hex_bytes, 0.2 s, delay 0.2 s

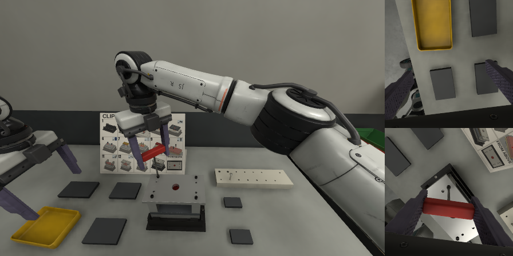R -120 289 299, 0 100 0, 74 0 68, 75. L -397 348 229, 0 100 0, 3 0 100, 128. Base. Camera 527, 0 51 86, 100 0 0

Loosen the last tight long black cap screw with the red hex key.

7FA7F97C37FD8048397D3800800800800800800000800800800
